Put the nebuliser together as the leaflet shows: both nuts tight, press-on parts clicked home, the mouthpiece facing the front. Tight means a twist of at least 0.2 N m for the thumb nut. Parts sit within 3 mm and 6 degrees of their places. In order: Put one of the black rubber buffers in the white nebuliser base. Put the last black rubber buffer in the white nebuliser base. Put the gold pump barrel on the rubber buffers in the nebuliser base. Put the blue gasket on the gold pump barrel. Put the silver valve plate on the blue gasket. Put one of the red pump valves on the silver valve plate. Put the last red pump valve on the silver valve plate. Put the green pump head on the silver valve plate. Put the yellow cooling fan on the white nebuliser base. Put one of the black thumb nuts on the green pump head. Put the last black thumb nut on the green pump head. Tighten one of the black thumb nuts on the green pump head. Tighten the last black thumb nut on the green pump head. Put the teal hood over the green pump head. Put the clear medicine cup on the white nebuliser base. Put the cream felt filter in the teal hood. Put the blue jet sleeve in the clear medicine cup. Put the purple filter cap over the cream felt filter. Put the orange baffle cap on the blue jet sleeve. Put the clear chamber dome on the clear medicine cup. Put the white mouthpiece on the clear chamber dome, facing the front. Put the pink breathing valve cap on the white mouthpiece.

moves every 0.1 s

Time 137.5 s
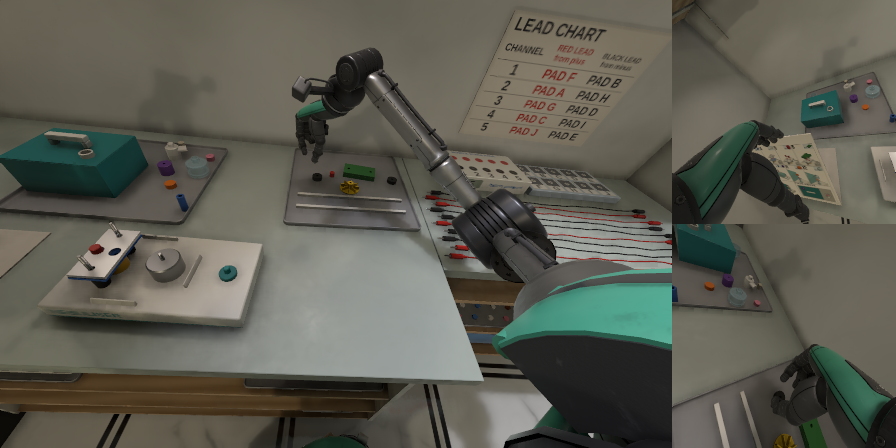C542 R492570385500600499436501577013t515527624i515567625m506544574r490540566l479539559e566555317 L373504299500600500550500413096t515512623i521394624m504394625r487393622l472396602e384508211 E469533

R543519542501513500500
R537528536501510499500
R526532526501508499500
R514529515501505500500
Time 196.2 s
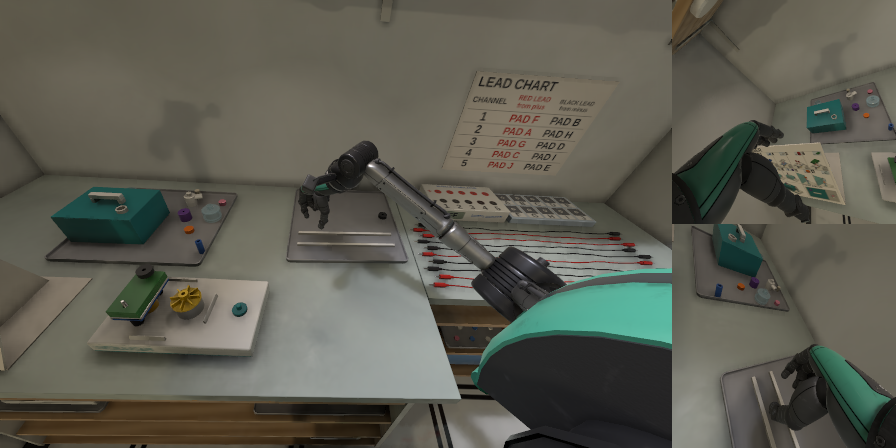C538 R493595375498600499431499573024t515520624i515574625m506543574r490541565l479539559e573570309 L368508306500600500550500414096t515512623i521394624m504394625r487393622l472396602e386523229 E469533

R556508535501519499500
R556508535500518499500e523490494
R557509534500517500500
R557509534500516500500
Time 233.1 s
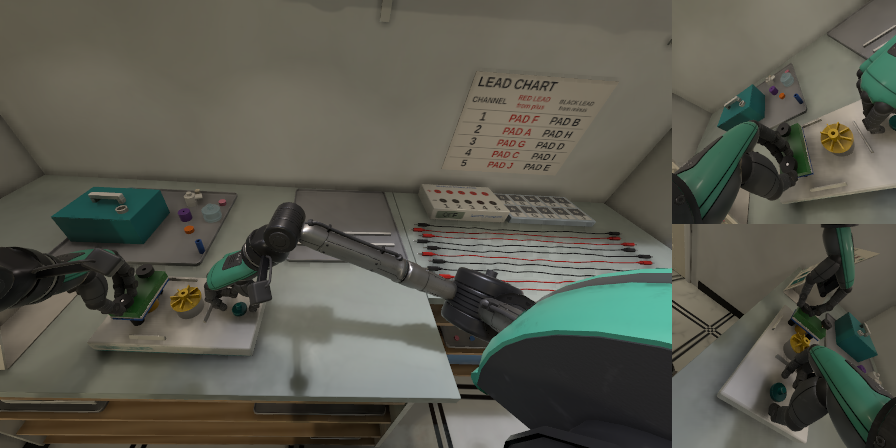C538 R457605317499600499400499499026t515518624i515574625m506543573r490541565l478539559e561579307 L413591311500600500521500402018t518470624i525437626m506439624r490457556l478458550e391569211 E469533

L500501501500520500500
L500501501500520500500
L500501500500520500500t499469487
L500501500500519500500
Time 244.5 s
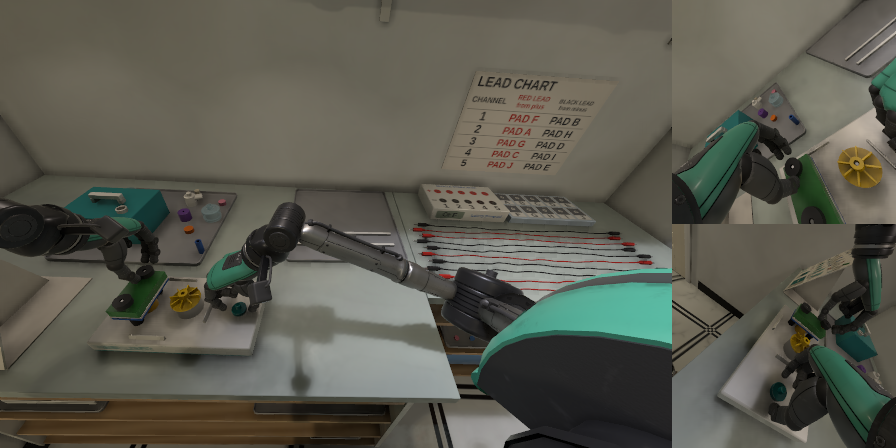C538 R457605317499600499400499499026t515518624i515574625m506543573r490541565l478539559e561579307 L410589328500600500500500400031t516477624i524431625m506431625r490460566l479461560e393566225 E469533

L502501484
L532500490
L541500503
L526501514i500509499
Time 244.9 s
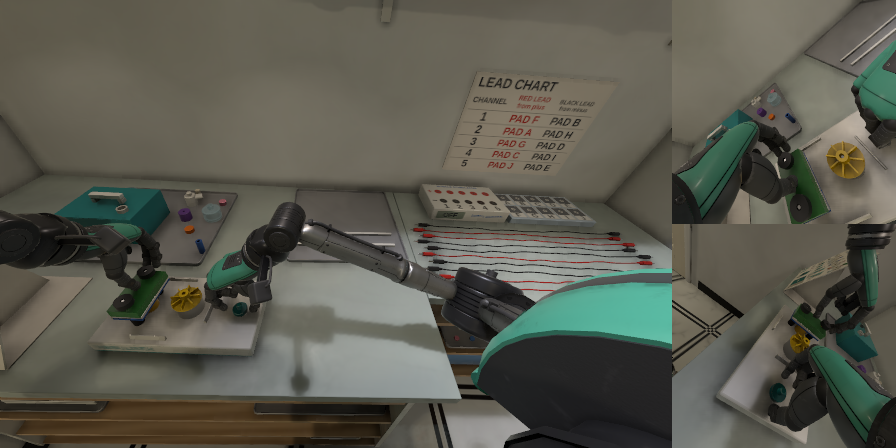C538 R457605317499600499400499499026t515517624i515573625m506543573r490541565l478539559e562579307 L417590324500600501500501400034t515476624i524428625m506425627r490460566l479461560e394568223 E469533

L497501516i500503500
L470501510
R500509500 L464501499
L475501487
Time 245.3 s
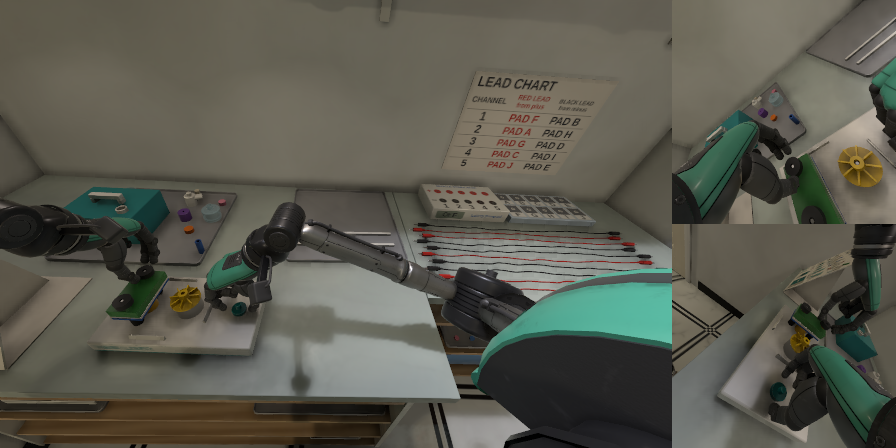C538 R457605317499600499400498499026t515518624i515574625m506543573r490541565l478539559e561579307 L410590328500600500499500400031t515477624i524431625m506431625r490460566l479461560e394567225 E469533

L503501484
L533500490i500499500e501503498
L541500503
R502508500 L526501514i500509499
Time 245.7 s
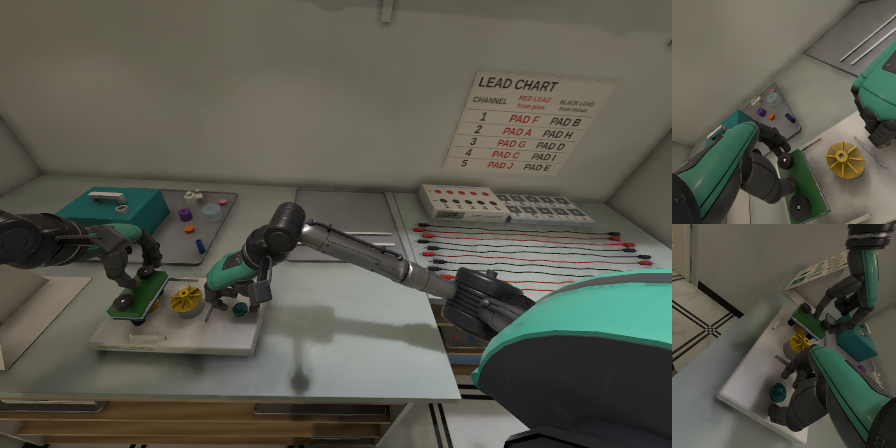C538 R457605317499600499400499499027t515517624i515573624m506543573r490541565l478539559e562579307 L417590324500600501500501400034t515476624i524428626m506425627r490460566l479461560e394568223 E469533

L497501516
L469500511i500501500
L464501499
L475501487
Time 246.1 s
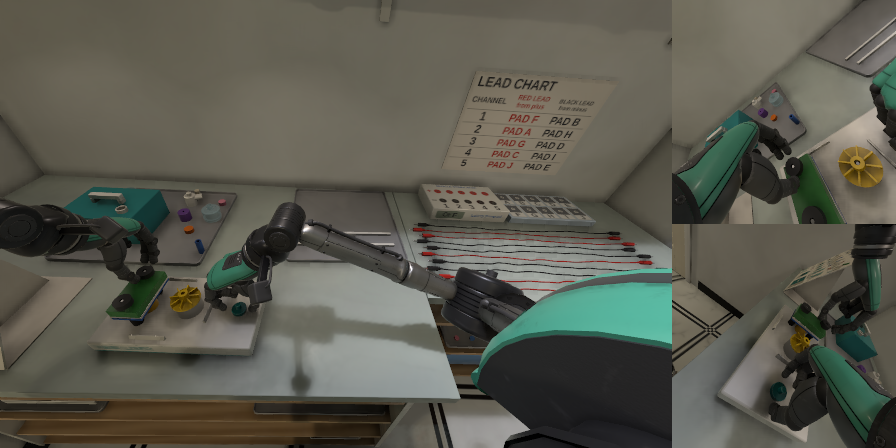C538 R457605317499600499400499499026t515518624i515575625m506543573r490541565l478539559e561579307 L410590328500600500500500400031t516477624i524431625m506431625r490460566l479461560e393566225 E469533

L503501484
L532500490
L541500503
L526501514i501509499
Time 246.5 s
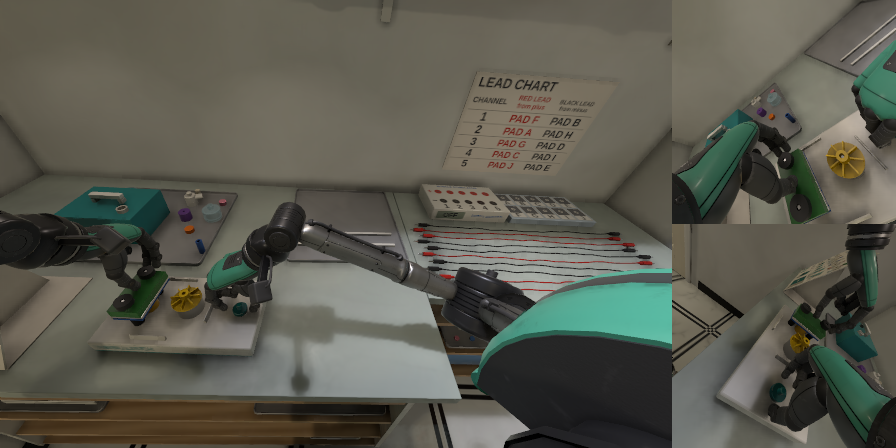C538 R457605317499600499400499499026t515517624i515574625m506543573r490541565l478539559e562579307 L417590324500600501500501400034t515476624i524429626m506425627r490460566l479461560e394568223 E469533

L498501516i500503499
L470501510i500501500
L464501499i500499500
L475501487
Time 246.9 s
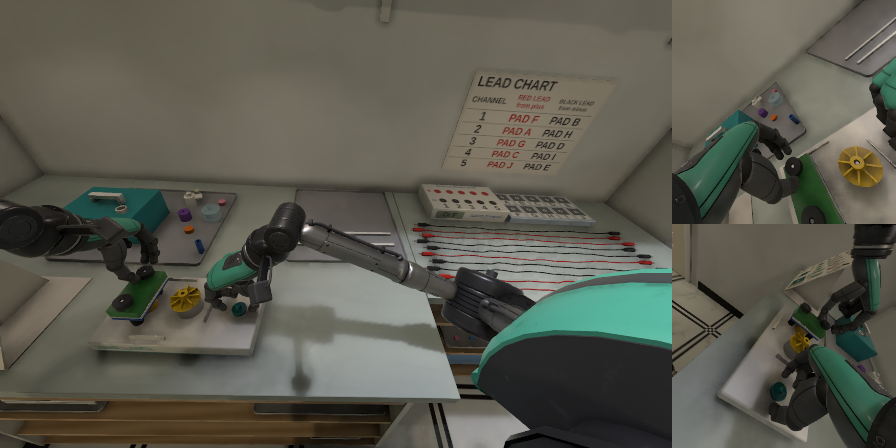C538 R457605317498600499400498499026t515518624i515575625m506543573r490541565l478539559e561579307 L410590328500600500500500400031t516477624i524431625m506431625r490460566l479461560e394567225 E469533

L503501484
L533500490
L540500503
L526501514i500509499
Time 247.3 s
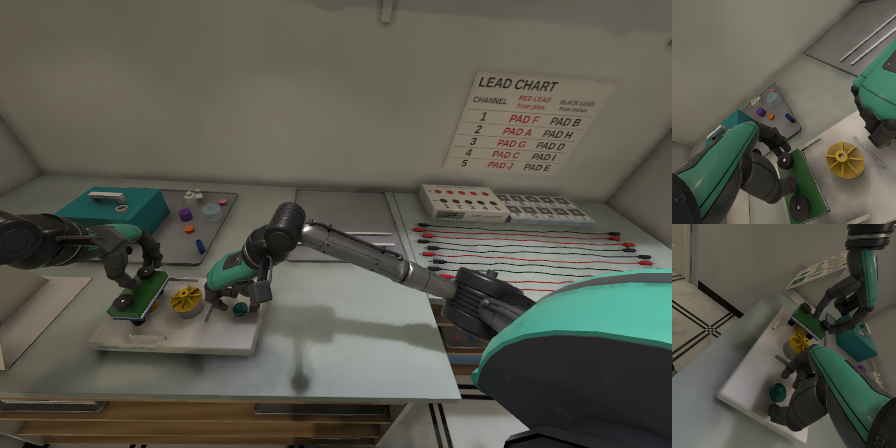C538 R457605317499600499400499499026t515517624i515574625m506543573r490541565l478539559e562579307 L417590324500600501500501400034t515476624i524428626m506425627r490460566l479461560e394568223 E469533

L497501516e503494513
L470501510i500501500
L463501499
R500509500 L475501487i500499500
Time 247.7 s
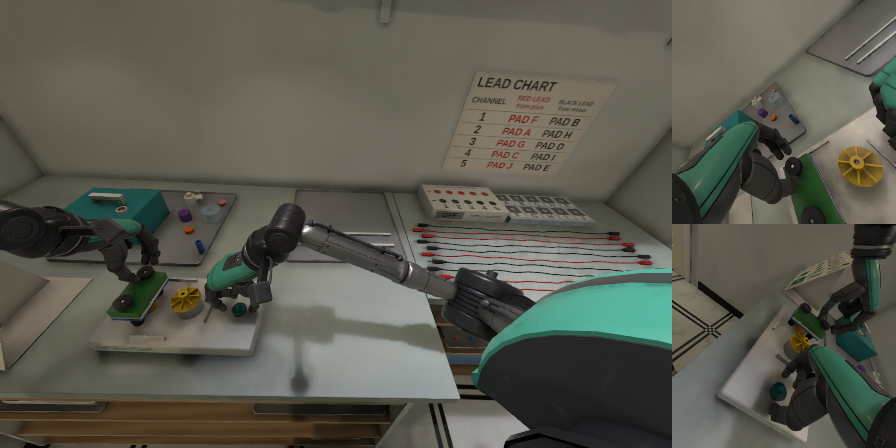C537 R457606317498600499400498499026t515518624i515575625m506543573r490541565l478539559e561579307 L410590328500600500500500400031t515477624i524431625m506431625r490460566l479461560e393566225 E469533

L503501484
L532500491
L540500503
L526501514i500509499
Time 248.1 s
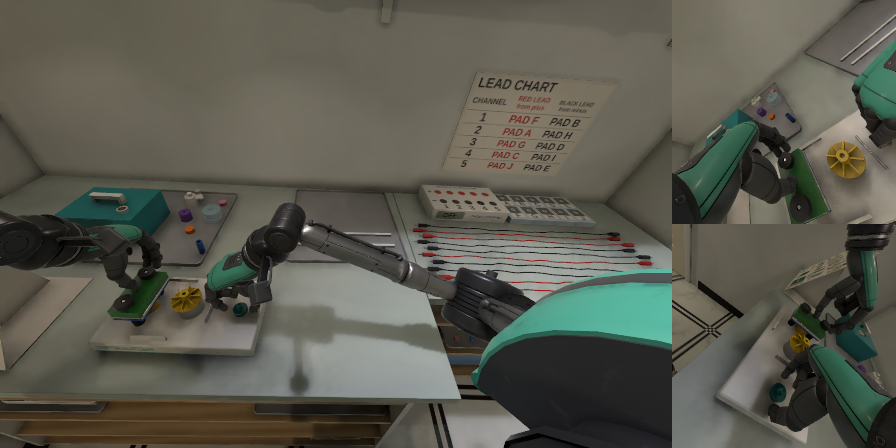C537 R457605317499600499400499499027t515517624i515573624m506543573r490541565l478539559e562579307 L416590324500600501500501400034t515476624i524428626m505425627r490460566l479461560e394568223 E469533

L499501516
R501508500 L471500511i500501500
L464501499
L474501486
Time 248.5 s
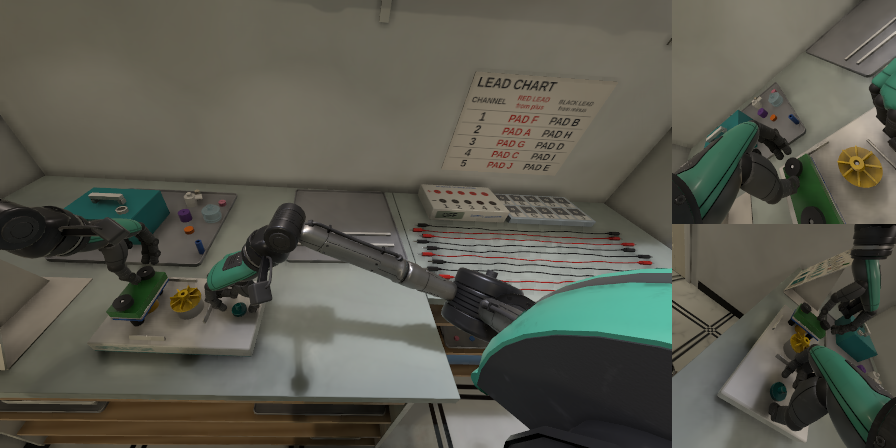C537 R457605317499600499400499499026t515518624i515575625m506543573r490541565l478539559e561579307 L410590328500600500500500400031t515477624i524431625m506431625r490460566l479461560e394567225 E469533

L503501484
L533500491
L541500503
L530501513i501508499
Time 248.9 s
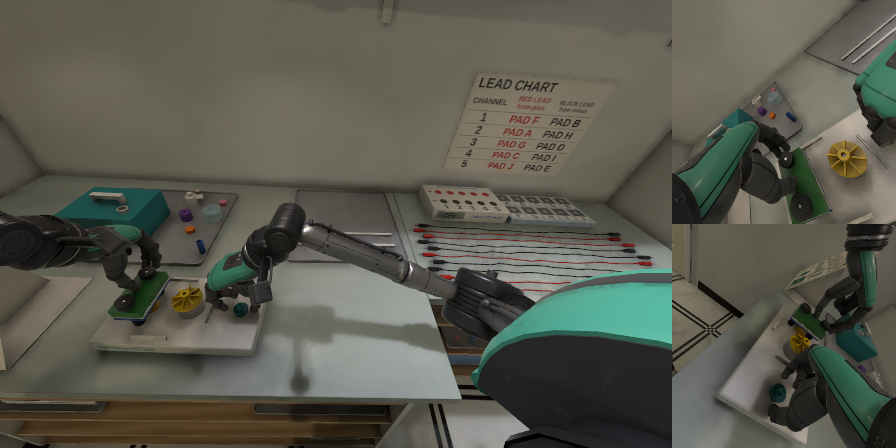C537 R457605317499600499400499499027t515517624i515573624m506543573r490541565l478539559e562579307 L416590324500600501500501400035t515476624i524428626m505425627r490460566l479461560e394568223 E469533

R502508500 L505500514499501500500i500504499
L485500505i500501499
L481501498500494500500i501500500
R500509500 L489503498500483500500i500499500
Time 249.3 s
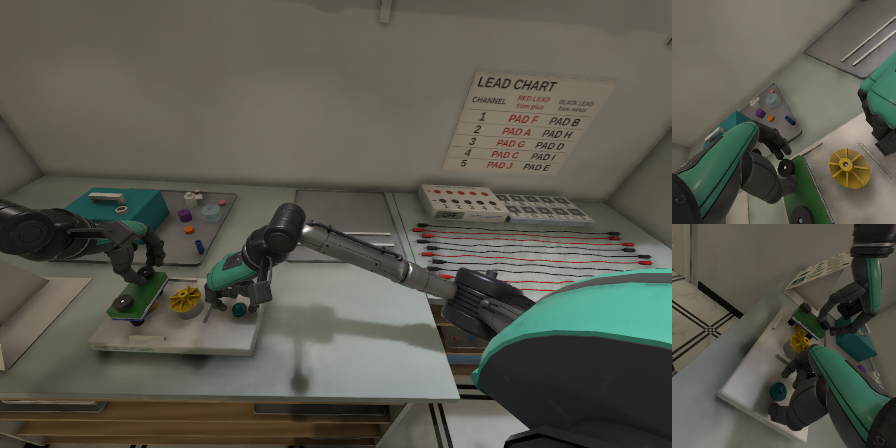C537 R457605317499600499400499499026t515518624i515574625m506543573r490541565l478539559e561579307 L414590327500600500503500400030t515476624i524432625m506431625r490460566l479461560e394568225 E469533

L497502500500474500500
L501501501500471500500e505503508
L501501501500477500500
L499501502500488500500
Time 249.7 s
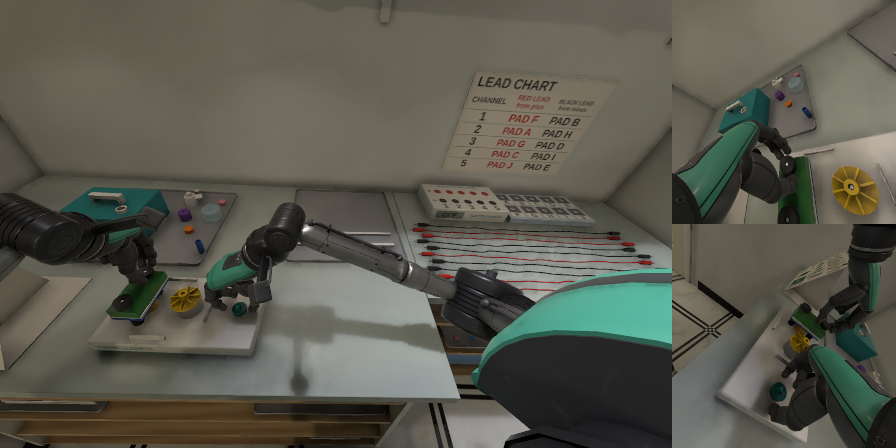C538 R456605317498600499400498499026t515518624i515575625m506543573r490541565l478539559e561579307 L413591326500600500537500407030t515476624i523431625m506431625r490460566l479461560e396569227 E469533

hold
hold
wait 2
L500501501t500496500i500504500m500505500
hold
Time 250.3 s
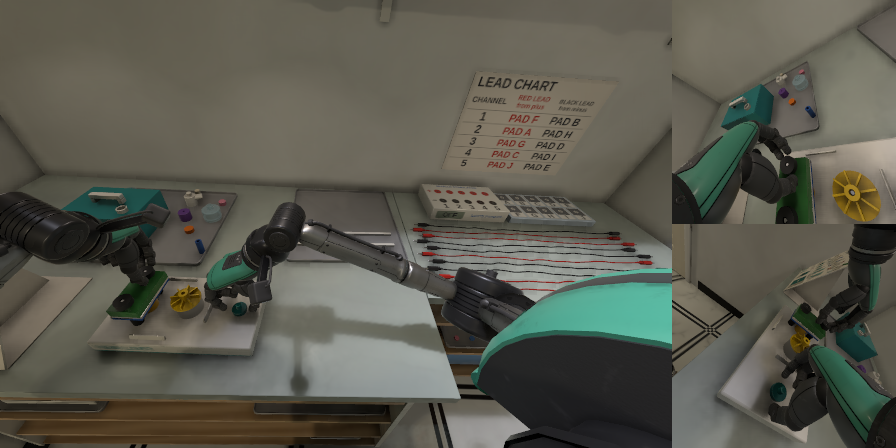C538 R457605317499600499400499499026t515518624i515574625m506543573r490541565l478539559e561579307 L413591327500600500540500408029t515475624i523432625m506432625r490460566l479461560e397569228 E469533

Lt500496500m500505500
Lt500496500i500504500m500505500
Lt500501500m500502500
Lt500499500i500499500
Lt501488497i499504499m500506497r500500499l500500499
Lt503475492i498510497m500511495r500500497l501500497
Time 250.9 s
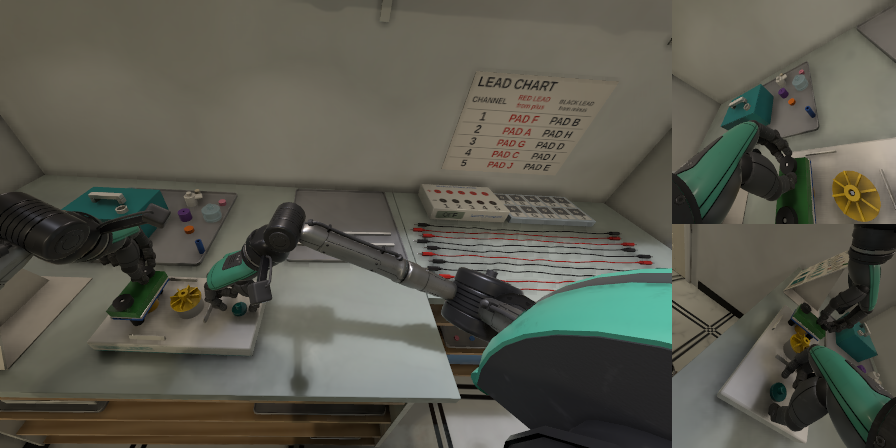C538 R457605317499600499400499499026t515518624i515574625m506543573r490541565l478539559e561579307 L413591327500600500540500408020t515471624i523435625m506437625r490460565l478461559e397569228 E469533

Lt504468487i498515495m499515493
Lm499515493r500500497l501499497
Li498515495m499516493r500500497l501499497
hold
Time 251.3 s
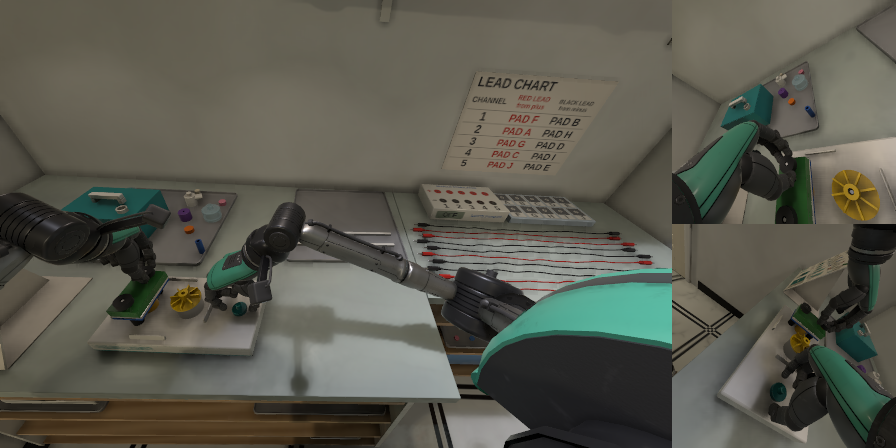C537 R457605317499600500400499499026t515518624i515574625m506543573r490541565l478539559e561579307 L413591326500600500540500408018t515470624i524436625m506437625r490460561l479460555e397569228 E469533

Lr500500497l500500498
Lr500500497l500500498
hold
hold
Lr500499498l500499499
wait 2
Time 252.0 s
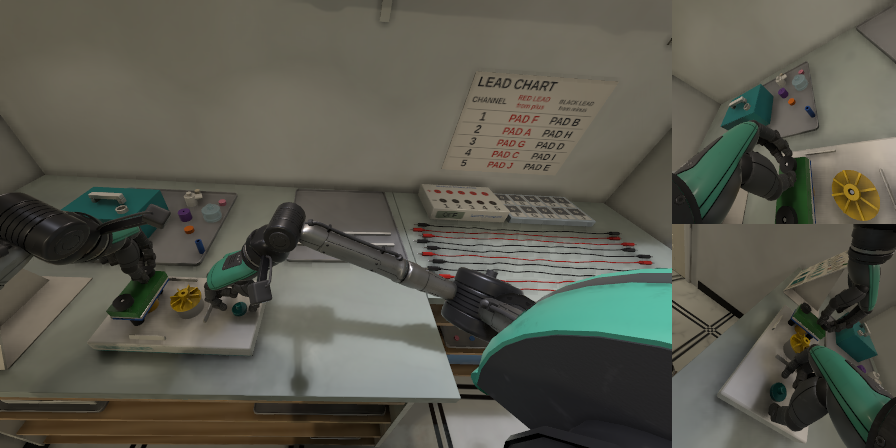C537 R457605317499600500400499499026t515518624i515574625m506543573r490541565l478539559e561579307 L413591327500600500540500408018t515470624i524437625m506438625r491459557l479459552e397569228 E469533

Lr499499499l500499499
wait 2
L499501501500507500500r500498499
L499501501500515500500
L499501501500519500500
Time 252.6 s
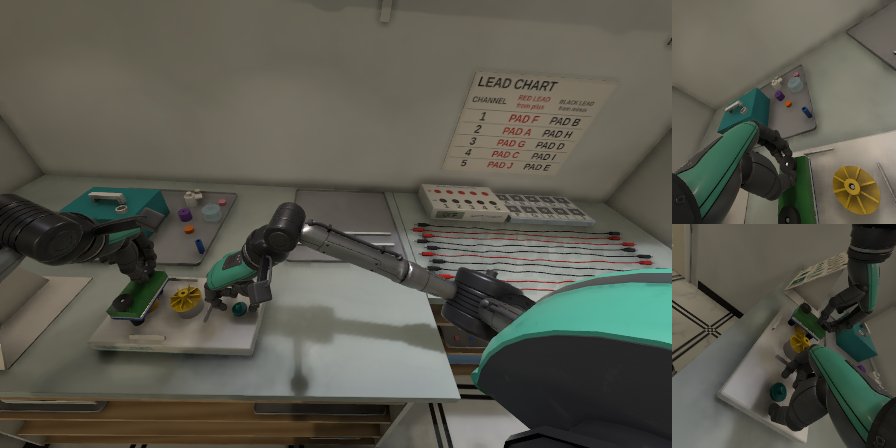C537 R457605317499600500400499499026t515518624i515574625m506543573r490541565l478539559e561579307 L413591327500600500531500405018t517470624i523436625m506438625r490457556l478458551e396569226 E469533

L500501501500520500500t501470487
L501501501500520500500
L501501501499520500500
L501501501499520500500t497470488i498516494m500513494
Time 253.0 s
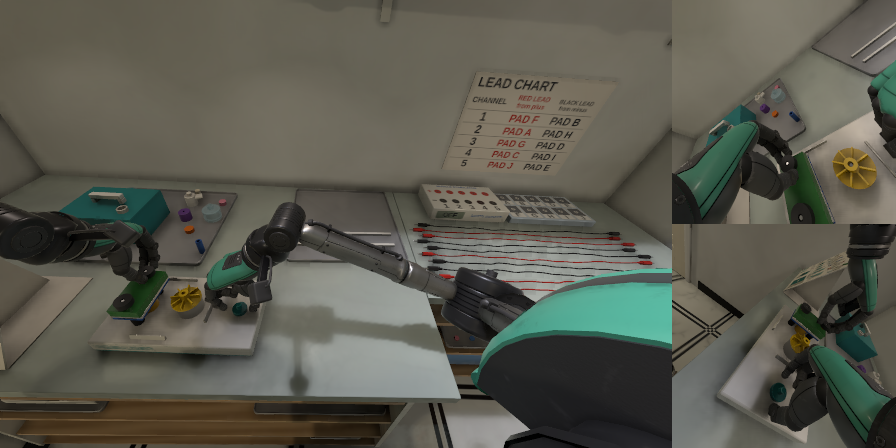C537 R457605317499600500400499499026t515518624i515574625m506543573r490541565l478539559e562579307 L413591327499600500503500400017t520469624i523436625m505439625r490457556l478458551e394567224 E469533

L501501501500519499500
L501501501500515499500
L501501501500510500500t495470487
L501501501500507500500
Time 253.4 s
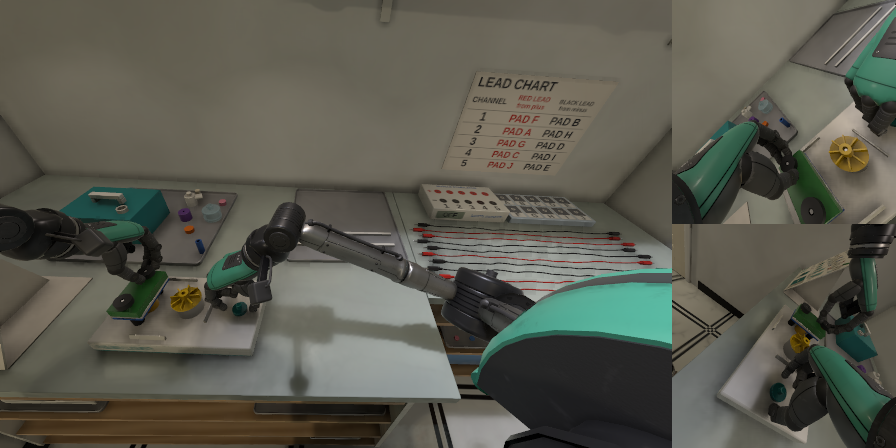C537 R457605317499600499400499499026t515518624i515574625m506543573r490541565l478539559e562579307 L413591327500600500482500402017t520470624i523436625m505439625r490457556l478458551e393566224 E469533

L501501501500507500500
L500500501500499500500t493470487
hold
hold
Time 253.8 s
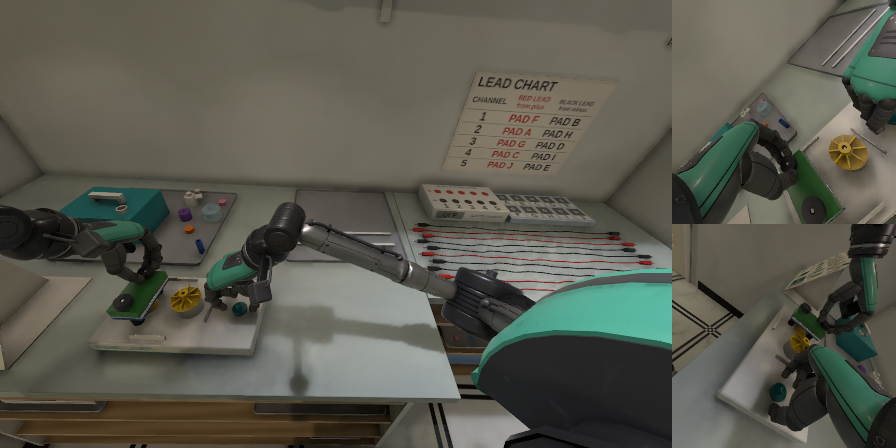C538 R457605317499600499400499499026t515518624i515574625m506543573r490541565l478539559e561579307 L413591327500600501481501402017t518470624i523436625m505439625r490457556l478458551e393566224 E469533

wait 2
Lt495477492i499512496m500510496
Lt498492498i500504499m500503499
Lt500501500i500499500m500499500
Lt500501500i500499500m500499500
L500501501t499501500i500498500m500498500
Lt499502500i500498500m500498500
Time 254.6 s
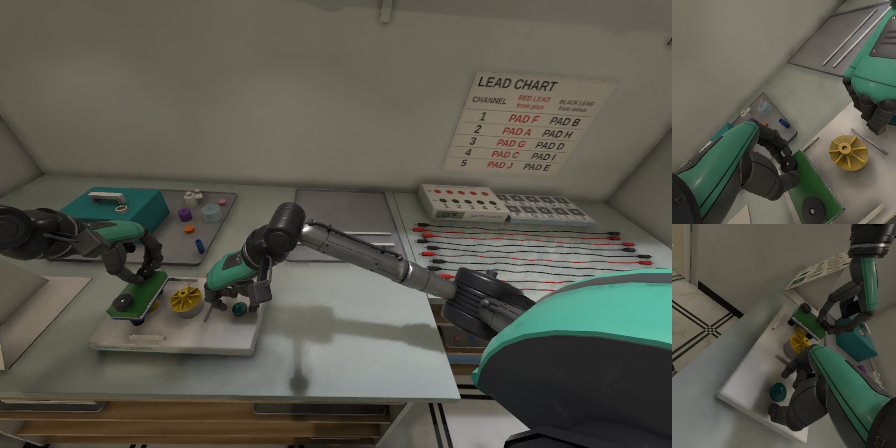C538 R457605317499600499400499499026t515518624i515574625m506543573r490541565l478539559e561579307 L413591327500600501481501402022t519472624i523434625m505437625r490457556l478458551e393566224 E469533

Lt498505500i500494500m500493500r500501501l500501501
Lt497509500i500492500m501488500r500501502
Lt497507500i500495500m501490500r500502506l500502505
Lt498503500m501496500r500501504l500501504
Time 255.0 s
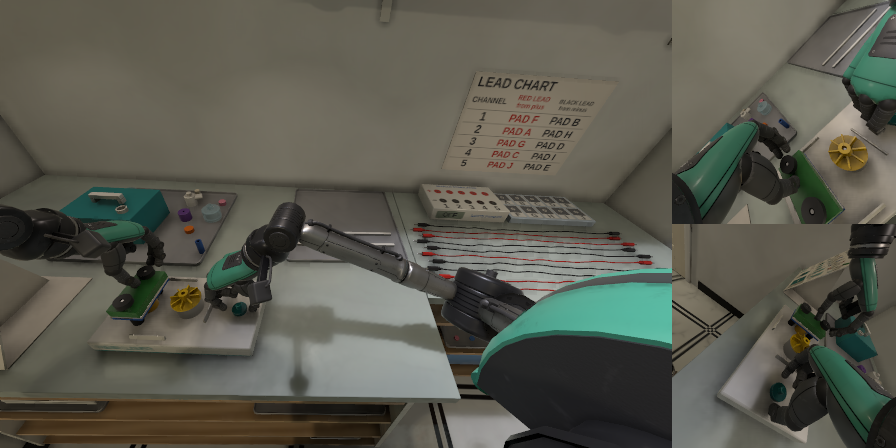C538 R457605317499600499400499499026t515518624i515574625m506543573r490541565l478539559e561579307 L413591327500600501481501402038t517480624i523426625m506427625r490458558l478460553e393566224 E469533

Ll501502504
Li501501500r500502503l501501503
L499498501t499500500r500502504
L499488501
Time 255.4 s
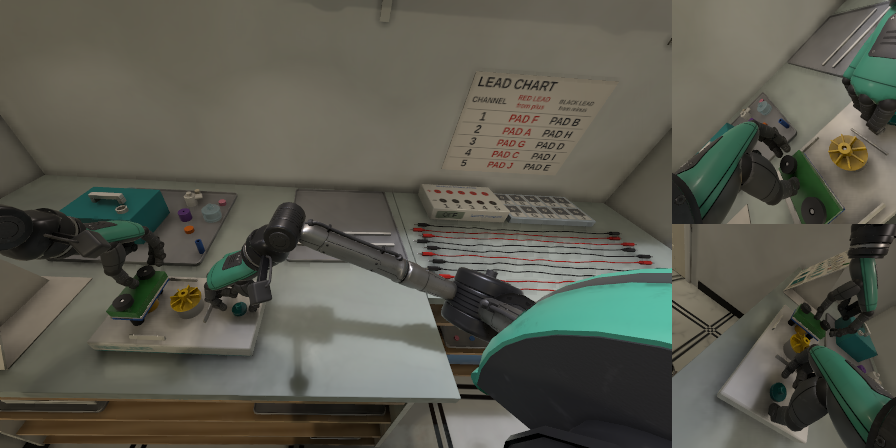C538 R457605317499600499400499499026t515518624i515574625m506543573r490541565l478539559e561579307 L413591327500600501481500402038t516480624i524427625m506427625r490461563l479461558e393566224 E469533

L499475499500501500500r500500502l500500502
L496461492500505500500
L491451484499509500500r500499501
L488446478499512500500r500499501
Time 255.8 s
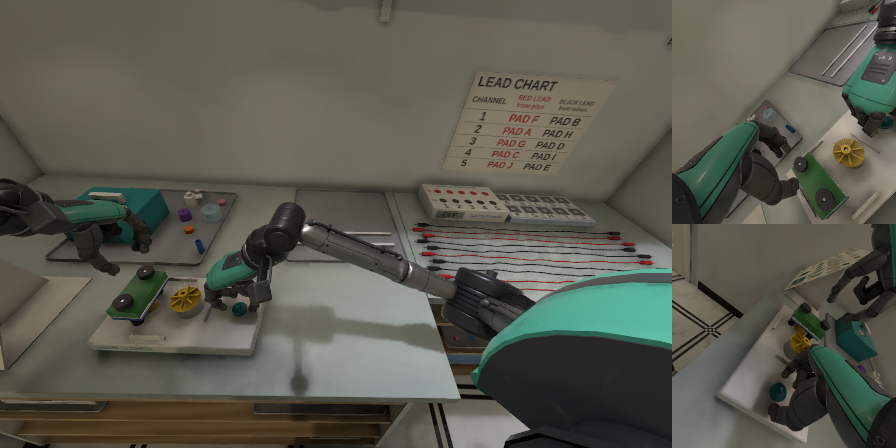C538 R457605317499600499400499499026t515518624i515574625m506543573r490541565l478539559e561579307 L411576323499600501475501403038t515480624i524427625m506427625r490461565l478461559e390561225 E469533

L487445474499515500500
L486446472499517500500
L486445472499518499500
L486446472499518499500
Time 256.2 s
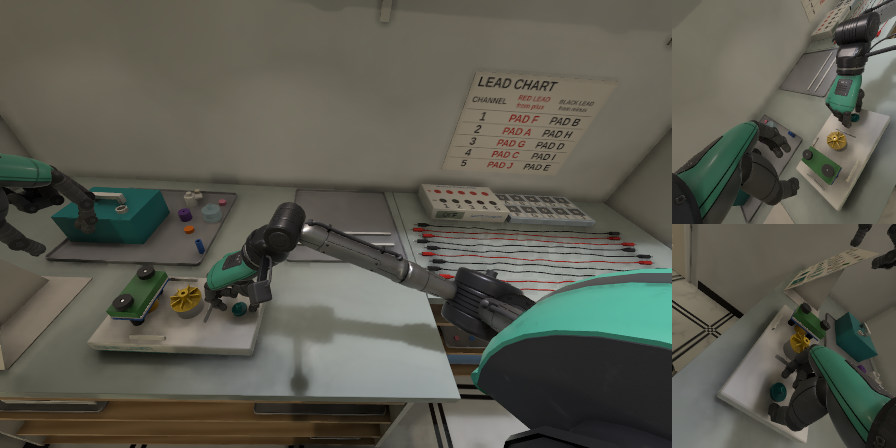C537 R457605317499600499400499499026t515518624i515574625m506543573r490541565l478539559e561579307 L407553312500600501454500411038t515480624i524427625m506427625r490460566l478461559e386552223 E469533

L487446472499517500500
L487449474498514500500e495471503
L488454477498512500500e494468499
L491465483499508500500e494472495
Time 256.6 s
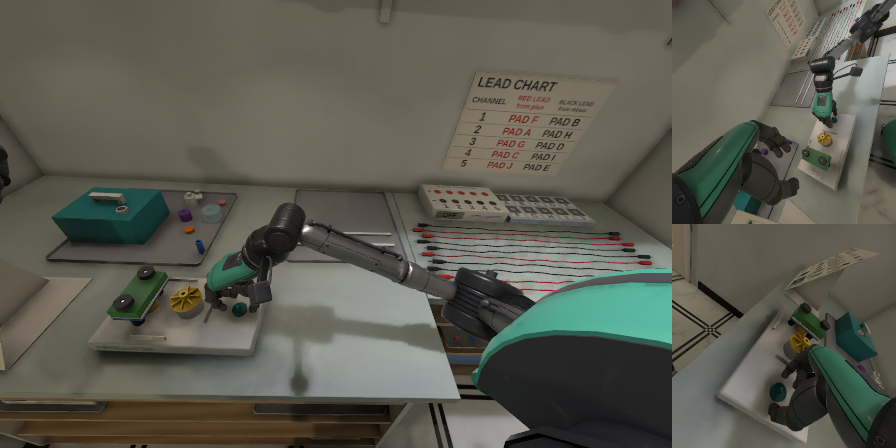C537 R457605317499600499400499499026t515518624i515574625m506543573r490541565l478539559e561579307 L402532301500600500437500423038t515480624i524427625m506427625r490460566l478461559e384541224 E469533

L494477488499504500500e496481495
L496489495499502499500e498490497
L498496499
hold
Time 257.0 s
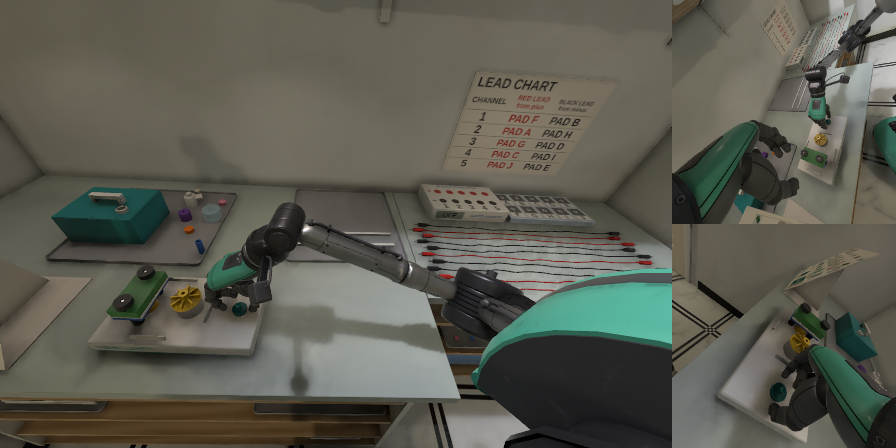C537 R457605317499600499400499499026t515518624i515574625m506543573r490541565l478539559e561579307 L400526297500600500433500425038t515480624i524427625m506427625r490460566l478461559e383535223 E469533

hold
R501494500
R502479501500501500500
R505461509500508501500t500499500i500502500m500500501r500499501
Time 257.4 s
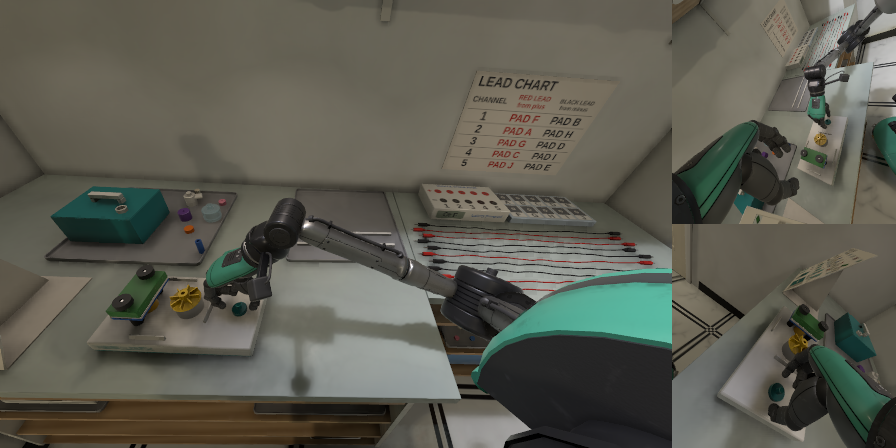C538 R457602316499600499400499500028t515517624i515576625m506543573r490541565l478539559e561578307 L401526297500600500433500425038t515480624i524427625m506427625r490460566l478461559e383535222 E469533

R512455517500515500500t500499500
R518463525500523500500m500500501
R522476530501529500500
R524485535501531499500
